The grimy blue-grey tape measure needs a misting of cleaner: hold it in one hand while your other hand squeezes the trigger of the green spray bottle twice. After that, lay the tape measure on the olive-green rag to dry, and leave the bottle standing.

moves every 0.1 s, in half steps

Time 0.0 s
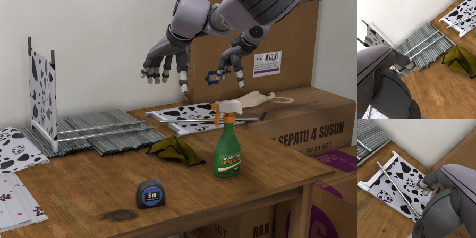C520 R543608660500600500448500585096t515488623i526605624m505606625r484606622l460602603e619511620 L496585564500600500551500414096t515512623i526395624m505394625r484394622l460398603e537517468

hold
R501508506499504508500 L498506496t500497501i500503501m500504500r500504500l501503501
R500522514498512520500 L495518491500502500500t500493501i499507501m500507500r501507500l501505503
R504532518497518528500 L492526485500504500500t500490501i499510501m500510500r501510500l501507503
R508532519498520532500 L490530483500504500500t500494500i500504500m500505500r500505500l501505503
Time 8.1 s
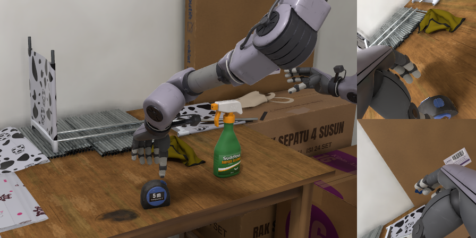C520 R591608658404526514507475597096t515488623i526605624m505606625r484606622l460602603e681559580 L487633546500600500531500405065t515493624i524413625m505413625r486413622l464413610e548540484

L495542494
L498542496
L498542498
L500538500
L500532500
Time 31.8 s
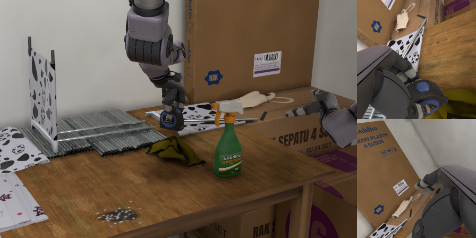C520 R586607592441526576572475565096t515488623i526605624m505607625r484606622l461599605e594560472 L497627629500600501451501413026t515477624i522436625m505436625r488437621l469439610e483552532

hold
hold
hold
L496526502500484500500
L494552505500470500500
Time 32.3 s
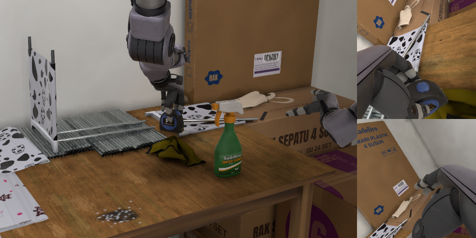C520 R587607593441526576572475565096t515488623i526605624m505607625r484606622l461599605e594560472 L496631629500600501458501409026t515477624i522436625m505436625r488437621l469439610e484552533

L496560502498474500500
L498556502500480500500
L498550504500488500500
L500542502
L502532504
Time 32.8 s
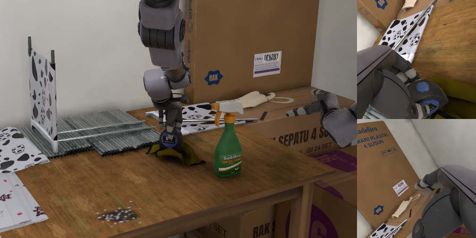C520 R587607592441526576572475565096t515488623i526605624m505607625r484606622l461599605e594560472 L496644630501600500470500405026t515477624i522436625m505436625r488437621l469439610e490546544

L500522500500498502500
L498510498
L500504498
Lt505461484
hold
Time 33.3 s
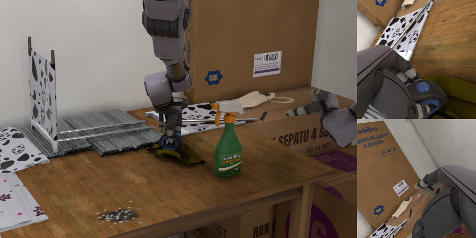C520 R587607593441526576572475565096t515488623i526605624m505607625r484606622l461599605e595560472 L496647630500600500471500404026t515477624i522436625m505436625r488437621l469439610e492541551

hold
hold
hold
L500502500t503470490i499517494m500507497r500505498
Lt501489498i500506499m500503499r500502499
L498500500t500501500i500499500m500499500r500499500
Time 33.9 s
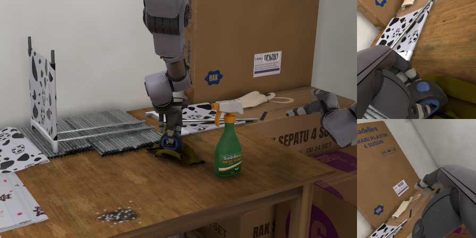C520 R587607593441526576572475565096t515488623i526605624m505607625r484606622l461599605e595560472 L496647630500600501471500404027t515478624i522435625m505436625r488437621l469439610e493539553

Ll500499500
Li500499500m500499500r500499500l500498500
Lt500500499i500499500m500499500r500498500
Lt500502500i500497500m500497500r500497500l499497500
Lt500504500i501493500m500493500r499493500l498492500
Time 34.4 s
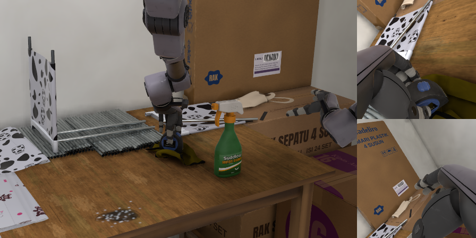C520 R587607593441526576572475565096t515488623i526605624m505607625r484606622l461599605e595560472 L496647630500600500471500404032t515480624i522433625m505433625r488434621l468436610e492540552

Lt500505500i501490500m500490500r499490501l498491500
Lt500506500i501489500m500489500r499488501l498488500
Lt500507500i501490500m500489500r499488500l498488500
Lt500509500i501490500m500490500r499489500l497487499
Lm500493500l498492500
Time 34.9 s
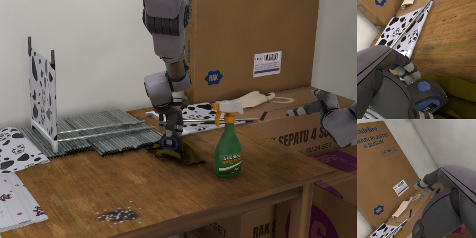C520 R587607593441526576572475565096t515488623i526605624m505607625r484606622l461599605e595560472 L496647630500600500471500404061t515491624i524415625m505415625r486415622l464416609e492540552

Ll499495500
Lt500501500
hold
L502498502l500499500
L500486502
L500474500
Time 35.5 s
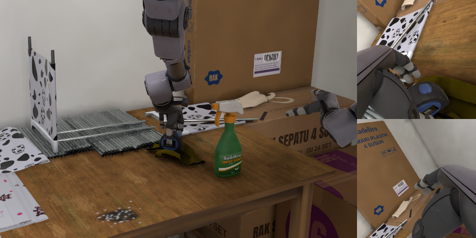C520 R587607593441526576572475565096t515488623i526605624m505607625r484606622l461599605e595560472 L496646631500600500471500404065t515493624i524413625m505413625r486413622l463412610e492543549

L497460492
L498442498l500499499
L494432497
L489430491l500498499
L483434488
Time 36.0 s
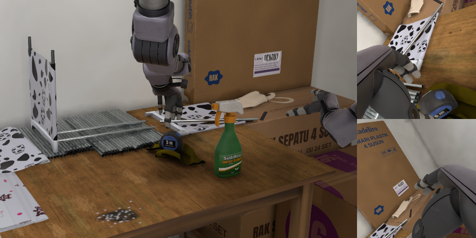C520 R587607593441526576572475565096t515488623i526605624m505607625r484606622l461599605e595560472 L495630628499600500471500404065t515493624i524413625m505413625r486413622l464415610e486553530

L481440488
L481446488
L485454490
L491472493
L498490498
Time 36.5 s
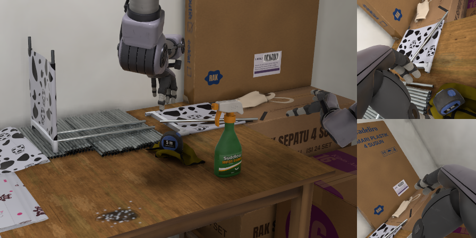C520 R587607593441526576572475565096t515488623i526605624m505607625r484606622l461599605e595560472 L490617625500600501471500404065t515493624i524413625m505413625r486413622l464415610e480555523

hold
hold
hold
hold
hold
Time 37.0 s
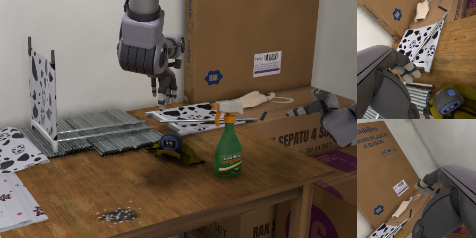C520 R587607593441526576572475565096t515488623i526605624m505607625r484606622l461599605e595560472 L490617625500600500471500404065t515493624i524413625m505413625r486413622l464415610e480555523

hold
hold
hold
hold
hold
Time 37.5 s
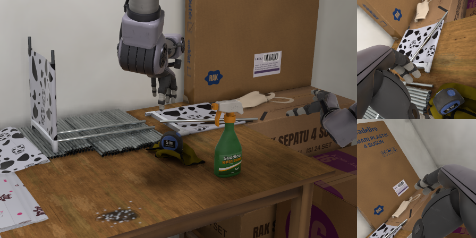C520 R587607593441526576572475565096t515488623i526605624m505607625r484606622l461599605e595560472 L490617625500600500471500404065t515493624i524413625m505413625r486413622l464415610e480555523

done
